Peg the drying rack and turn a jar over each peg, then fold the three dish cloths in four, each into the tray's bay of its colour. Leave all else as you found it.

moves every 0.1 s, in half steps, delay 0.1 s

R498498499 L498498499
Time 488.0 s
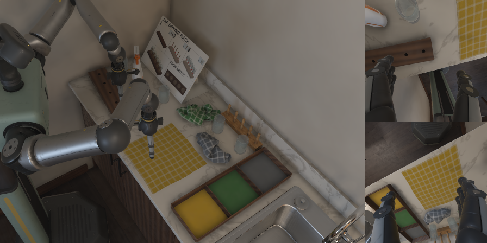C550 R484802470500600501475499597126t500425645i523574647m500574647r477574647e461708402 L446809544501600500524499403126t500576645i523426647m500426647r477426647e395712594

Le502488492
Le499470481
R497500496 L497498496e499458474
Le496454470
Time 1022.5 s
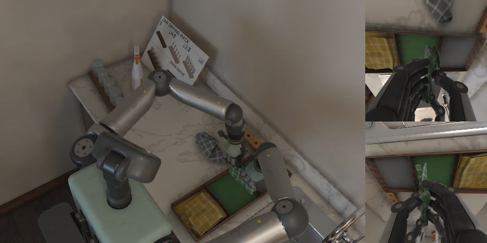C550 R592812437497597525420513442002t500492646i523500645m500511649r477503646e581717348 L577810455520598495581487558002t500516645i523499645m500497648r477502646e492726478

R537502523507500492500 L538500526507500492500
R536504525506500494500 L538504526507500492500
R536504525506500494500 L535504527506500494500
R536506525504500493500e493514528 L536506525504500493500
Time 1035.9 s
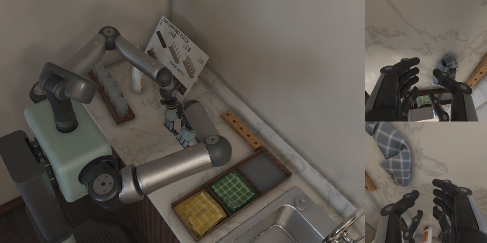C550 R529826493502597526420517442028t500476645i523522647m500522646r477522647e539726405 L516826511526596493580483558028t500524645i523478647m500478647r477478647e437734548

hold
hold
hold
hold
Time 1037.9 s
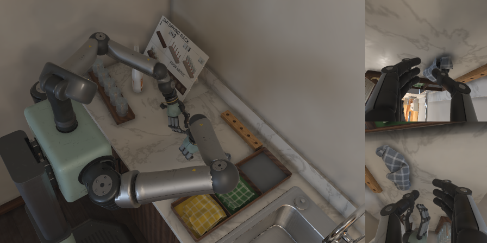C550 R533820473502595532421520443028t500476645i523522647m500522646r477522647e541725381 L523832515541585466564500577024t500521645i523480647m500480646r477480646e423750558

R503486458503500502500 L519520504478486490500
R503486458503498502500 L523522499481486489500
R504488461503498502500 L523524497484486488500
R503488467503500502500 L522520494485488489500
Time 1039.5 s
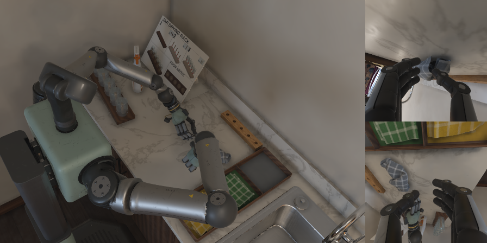C550 R535814456498593537420521443028t500476645i523522647m500522646r477522647e538727358 L534843515560566455548514586024t500522645i523480647m500480646r477480647e419768558

L507512488
L507510488
L508510486
L508510486
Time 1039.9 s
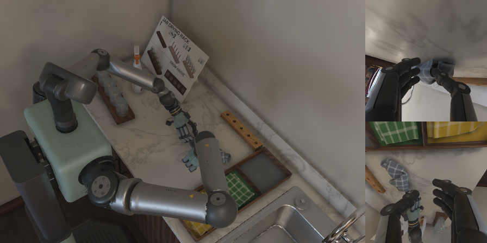C550 R535814456498593537420521443028t500476645i523522647m500522646r477522647e538727358 L536846512560566455548514586024t500522645i523480647m500480646r477480647e422770556

L509508484
L509504484e519502490
L508502486e518498492
L507500488
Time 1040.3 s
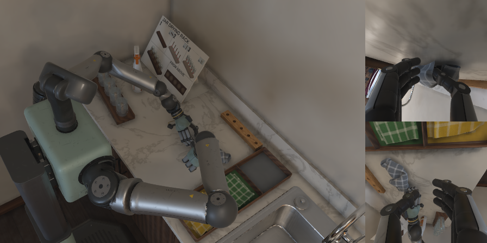C550 R535814456498593537420521443028t500476645i523522647m500522646r477522647e538727358 L539848509560566456548514586024t500522645i523480647m500480646r477480647e425772555

L506500490
L503500495
hold
L498498499
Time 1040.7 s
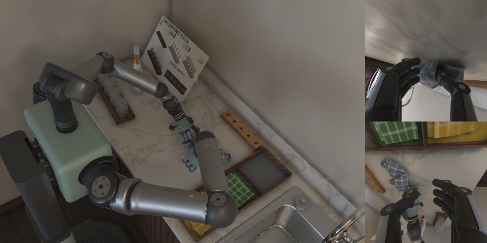C550 R535814456498593537420521443028t500476645i523522647m500522646r477522647e538727358 L540848507560566456548514586024t500522645i523480647m500480646r477480647e427772554

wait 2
L497498501t500498500i500502500m500501500r500502500
L499498502t500495500i500505500m500504500r500505500
L500498504t500495500
Lt500495500i500505500m500504500r500505500
L499498502t500495500i500505500m500504500r500505500
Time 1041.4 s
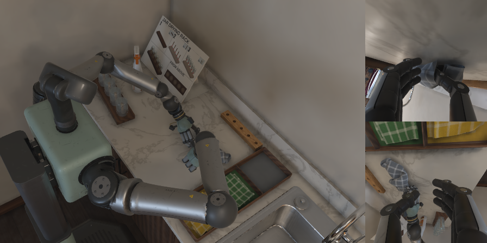C550 R535814456498593537420521443028t500476645i523522647m500522646r477522647e538727358 L541848508560566456548514586019t500518645i523483647m500482646r477483647e427772553

L499498502t500495500i500505500m500504500r500505500
L499498502t500495500i500505500m500504500r500505500
L499498502t500495500i500505500m500505500r500505500
L499498502t500495500i500505500r500505500
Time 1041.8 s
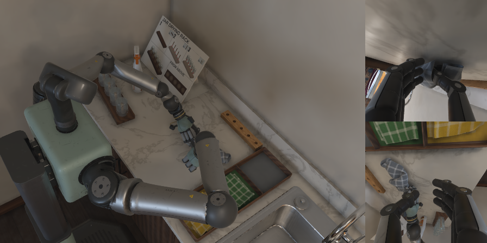C550 R535814456498593537420521443028t500476645i523522647m500522646r477522647e538727358 L541848508560566456548514586009t500513645i523489647m500487646r477489647e427772553

L499498502t500495500i500505500m500505500r500505500
L499498502t500495500i500505500m500505500r500505500
Lt500495500i500505500m500505500r500505500
Lt500494500i500506500m500506500r500505500
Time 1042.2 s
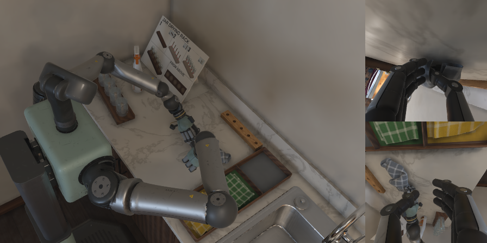C550 R535814456498593537420521443028t500476645i523522647m500522646r477522647e538727358 L541848509560566455548514586000t500509645i523494647m500491647r477494647e427772553

Lt500494499m500507499r500505500
Lt500496498i500502499m500504498r500501499
Lt500492496i500504498m500507497r500503498
Lt500488495i500505498m500509497r500504498
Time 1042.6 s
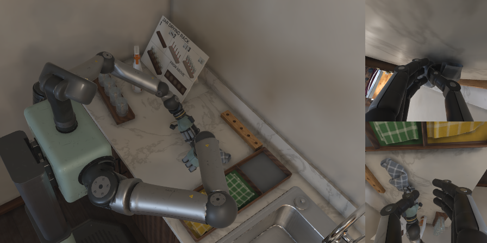C550 R535814456498593537420521443028t500476645i523522647m500522646r477522647e538727358 L541848509560566455548514586000t500508647i523498647m500491649r477499647e428771553

Li500505498m500510497
Lt500489495r500503499
hold
hold
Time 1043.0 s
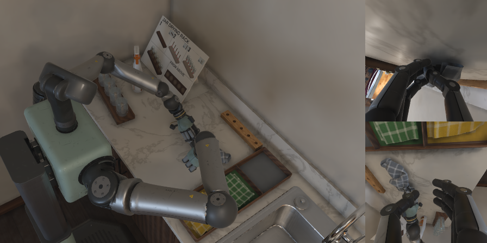C550 R535814456498593537420521443028t500476645i523522647m500522646r477522647e538727358 L541848509560566456548514586000t500505646i523501646m500489649r477502645e428771553

R498498499502498501500 L496490500503502502500
R497496498503498504500 L496480500507504504500
R495496497506498506500 L494470499509506508500t500492496m500510496
R495494497508498507500 L490464497515510511500t500494498i500499501m500509497r500499501
